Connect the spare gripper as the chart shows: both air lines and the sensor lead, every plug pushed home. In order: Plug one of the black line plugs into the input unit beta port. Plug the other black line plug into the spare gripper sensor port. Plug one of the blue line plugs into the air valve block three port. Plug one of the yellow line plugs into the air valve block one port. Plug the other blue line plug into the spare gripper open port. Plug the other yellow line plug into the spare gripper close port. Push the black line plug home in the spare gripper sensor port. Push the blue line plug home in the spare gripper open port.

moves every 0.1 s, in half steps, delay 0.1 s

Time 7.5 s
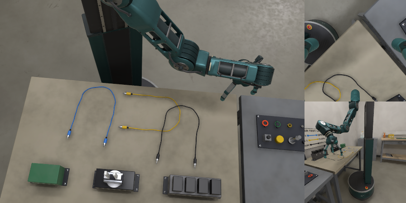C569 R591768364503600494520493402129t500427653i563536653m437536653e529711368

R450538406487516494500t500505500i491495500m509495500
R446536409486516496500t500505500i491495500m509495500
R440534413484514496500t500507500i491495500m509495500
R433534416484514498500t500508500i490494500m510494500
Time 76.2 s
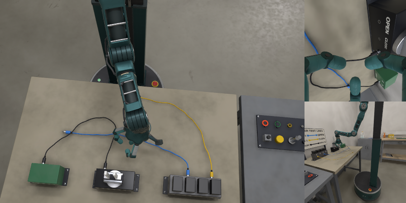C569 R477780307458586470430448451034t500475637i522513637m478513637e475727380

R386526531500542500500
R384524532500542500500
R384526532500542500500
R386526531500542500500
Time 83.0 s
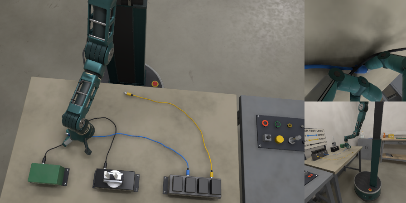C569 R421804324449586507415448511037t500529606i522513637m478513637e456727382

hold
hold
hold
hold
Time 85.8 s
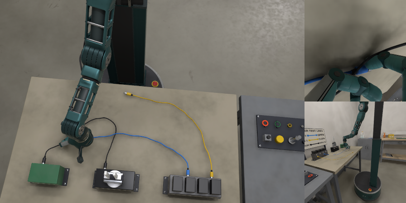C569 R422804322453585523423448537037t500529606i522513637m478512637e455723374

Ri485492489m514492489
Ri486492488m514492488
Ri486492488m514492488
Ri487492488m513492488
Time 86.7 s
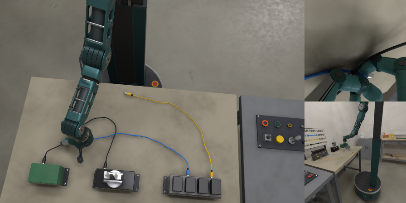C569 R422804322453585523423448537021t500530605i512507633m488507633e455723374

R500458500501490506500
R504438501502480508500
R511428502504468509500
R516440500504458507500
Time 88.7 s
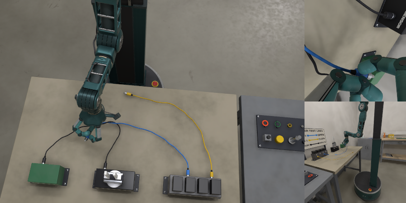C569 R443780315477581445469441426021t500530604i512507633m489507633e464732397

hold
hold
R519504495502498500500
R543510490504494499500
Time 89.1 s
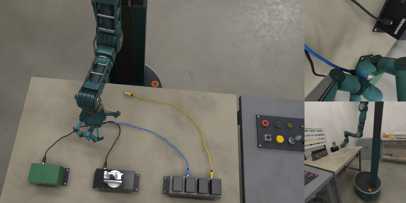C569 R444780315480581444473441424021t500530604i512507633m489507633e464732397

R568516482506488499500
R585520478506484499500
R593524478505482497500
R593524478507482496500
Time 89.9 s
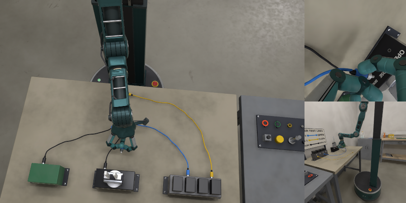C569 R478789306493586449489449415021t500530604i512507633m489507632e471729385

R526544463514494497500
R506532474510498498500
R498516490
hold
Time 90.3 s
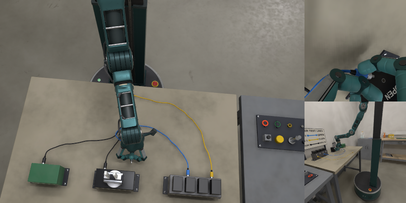C569 R486799298496590457492457410021t500529605i512507633m489507632e475721370

hold
hold
hold
R497494486506502501500
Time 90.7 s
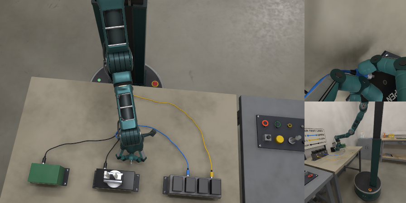C569 R486799298497590458492457410021t500530604i512507633m489507632e475721369

R492490473510504500500
R490488467510506500500
R493492471508504500500
R497494478504502499500
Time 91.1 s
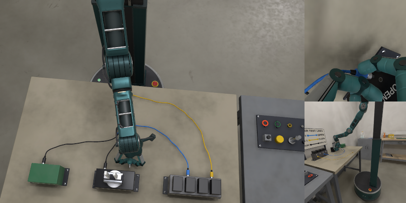C569 R484798294496593463490463408021t500530604i512507633m489507632e476715360

R499498488
R500500492
R500498492
R500496492500498500500
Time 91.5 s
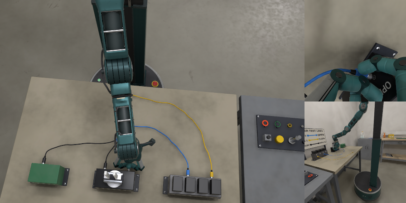C569 R484797290496593465489464407021t500529605i512507633m489507632e476709353

R500494490
R500494490500496500500
R502492489
R502492489498498500500
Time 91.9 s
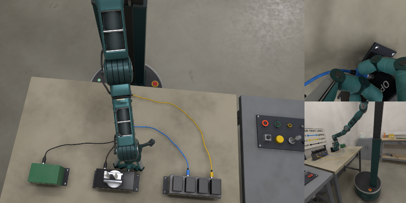C569 R484797290496594465490465407021t500530604i512507632m489507632e476707351

hold
hold
R502496489
R501494485
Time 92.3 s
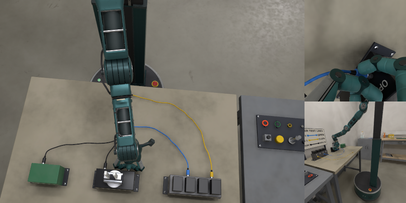C569 R484796290496594465491465407021t500529605i512507632m489507632e476707351

R500494482
R499494480
R500494475496500499500
R500494475494500499500
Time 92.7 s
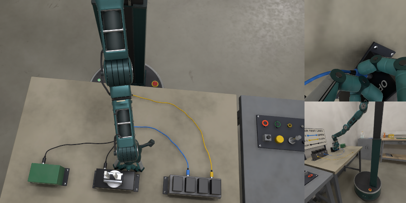C569 R484796289496594465491465407021t500530604i512507632m489507632e476704348

R500492473490500500500t500499500
R499492471486498501500t500498498
R499492469488498501500
R500492465t500500501
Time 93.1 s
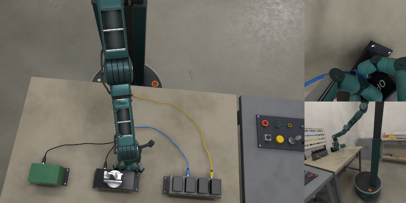C569 R483797288496592461492461408020t500528603i512507631m489507631e476707351

R501504494502500500500t500502504
R499502496t500501501
hold
Rt500500499
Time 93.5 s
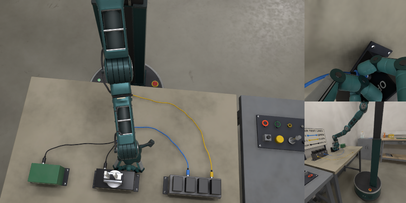C569 R484797288497592460492460409020t500529605i511507630m489507631e476708352

hold
hold
R498500500t500500502
R499500506
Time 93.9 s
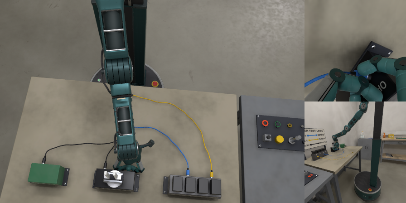C569 R483797288496592460492460409020t500529604i511507630m489507631e476708352

R502502508t500500502
R501502506
hold
hold
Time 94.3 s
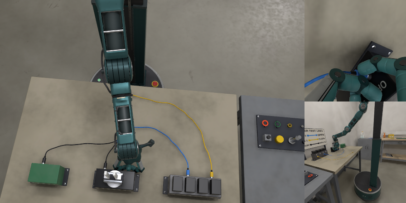C569 R484797288496592460492460409021t500529606i512507631m488507631e476710355

hold
Rt500500498i511507504m489507504
Rt500500499i515509509m485509509
Ri512507509m487507509
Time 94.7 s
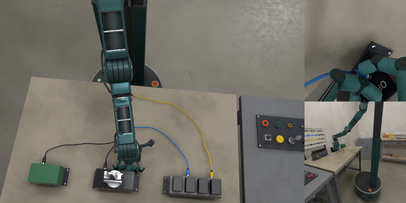C569 R484797288496592460492460409025t500529605i514508632m486508632e476710354

Rt500500501i500500505m500500505
R498500500i492495503m508495503
Rt500500502i492495503m508495503
Rt500500501i493496503m509495502
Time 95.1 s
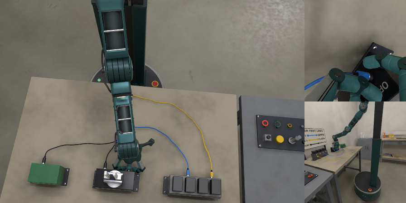C569 R484797289496592460492460409031t500529606i518511641m482511641e476711355

Ri496498503m506497503
Ri498499504m503498504
Ri500500504m499500504
Ri501501504m497502505
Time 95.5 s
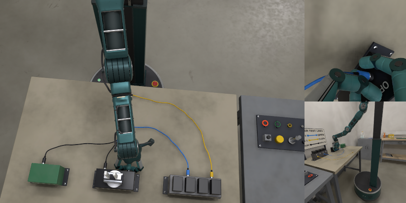C569 R483797289496592460492460409023t500529606i514508646m487507645e476711355

Ri503502505m496503505
R500498500498500500500i503502505m496503505
R501486506492500502500i503502503m497502503
R504472516486500501500i502501502m498501502
R504464524484500502500
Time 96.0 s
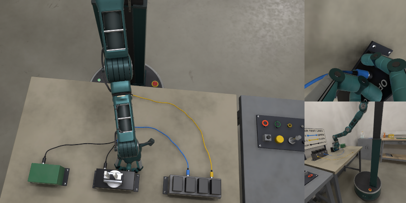C569 R484796289496591458492458410031t500529606i518510652m482510652e475714359

R502462526484500502500
R500466527486500501500
R500480516492500500500
hold
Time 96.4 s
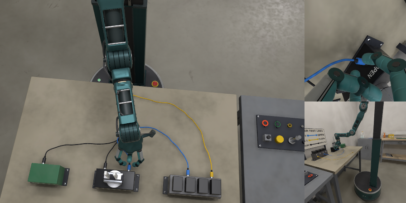C569 R484788294495585448493448415032t500529606i519511653m481511653e474724374

hold
hold
R501500522500512500500t500490511i501500491m499501491
R501502547500528500500t500463526i503502484m497502484
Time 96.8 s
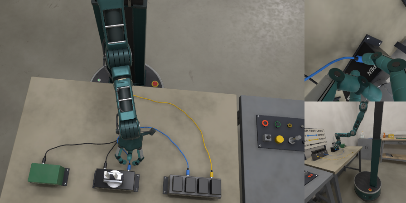C569 R484787295495585447493447416032t500529606i519511653m481511653e474724375

R501504574500542500500t500449528
R502502592500554500500
R501504600500558500500t500475508
R501506600500560500500
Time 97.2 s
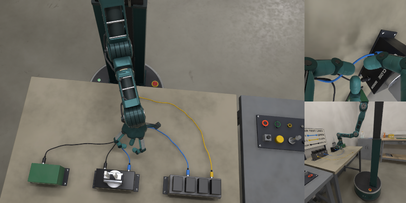C569 R484788310480585451468447422027t500484635i521512637m479512637e474730388

R499506599500560500500
R499506599502560500500
R499506599501560498500t500500499
R499504597500560498500
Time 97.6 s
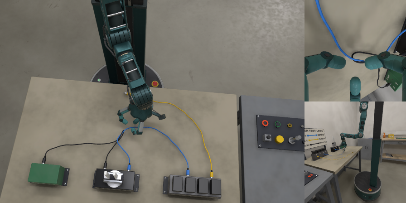C569 R484789332460585465436447444035t500474638i522513637m478513637e471733404

R499506597500560500500
R499510597502560500500
R498514595501558498500
R497518589500554498500
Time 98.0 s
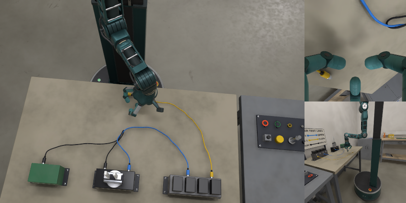C569 R484790354449585486418448478035t500474637i522513637m478513637e466733416

R498516568500542500500
R498512544500528500500
R498506519502514500500
R499502504
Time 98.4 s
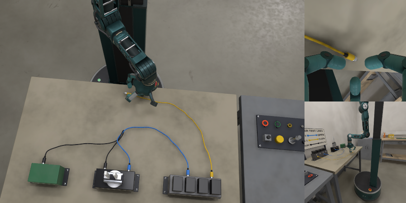C569 R483793370448585502415448505035t500474637i522513637m478513637e460732423

R500500500500500500500
R500500500
R500500500t500505505
Rt500508510
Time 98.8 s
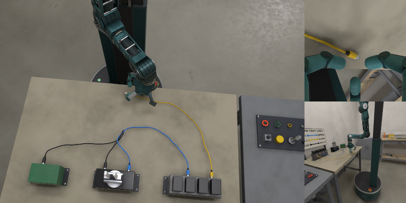C569 R483794371448585504415448506035t500474637i522513637m478513637e460732424

Rt500515503
Rt500523490
Rt500525487
Rt500523484
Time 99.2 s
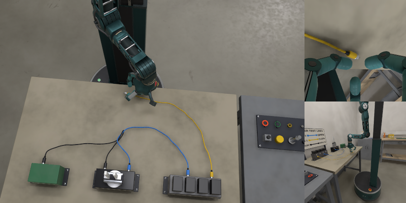C569 R483794371448585504415448506024t500490641i522513637m478513637e460732424

Rt500521482
Rt500519481
Rt500517482
Rt500511487
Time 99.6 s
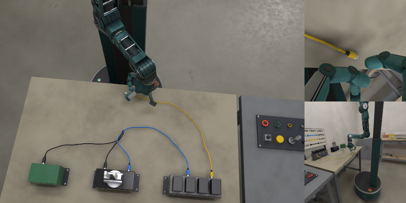C569 R483794371448585504415448506029t500518619i522513637m478513637e460732424

Rt500506493
hold
hold
R498510499500510500500
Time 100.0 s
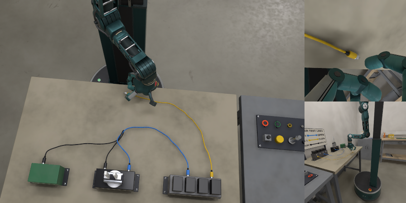C569 R483794371448585504415448506037t500529607i522513637m478513637e460732424

R498520499500518500500
R497534497500522500500
R497542497500524498500
R498536499500516498500
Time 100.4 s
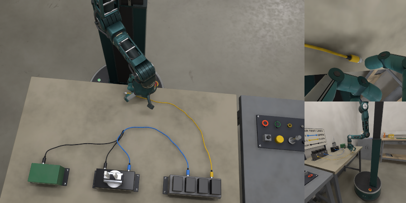C569 R483798371449585510416448516037t500529607i522513637m478513637e461733423

R500524500
R500512500
hold
hold
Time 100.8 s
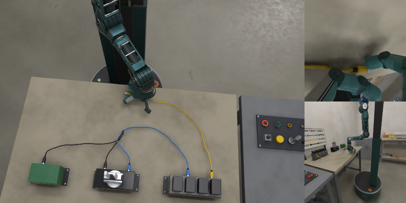C569 R483804370450586513417449522037t500529607i522513637m478513637e462733422

Ri492495503m508495503
hold
Ri486492492m514492491
Ri485491489m515492489
